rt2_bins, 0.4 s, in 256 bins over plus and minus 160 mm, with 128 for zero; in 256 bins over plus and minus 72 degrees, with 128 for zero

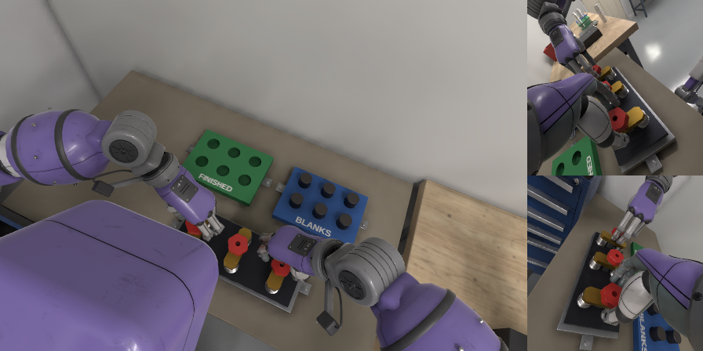R 424 -95 99, 0 -1 -100, 24 97 -1, 51, tips 15 13 124, 24 80 126, 6 80 125, -10 40 66. L 423 96 100, 0 0 -100, 10 100 0, 51, tips 15 -13 124, 24 -80 125, 7 -80 126, -10 -40 66. Camera 262 -84 709, 46 15 -87, 42 -91 7

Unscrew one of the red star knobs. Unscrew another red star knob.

0 127 128 128 128 128 64 119 128 128 128 128 128 128 128 128 128 128 128 128 128 128 128 128 128 64 118 128 128 128 128 128 128 128 128 128 128 128 128
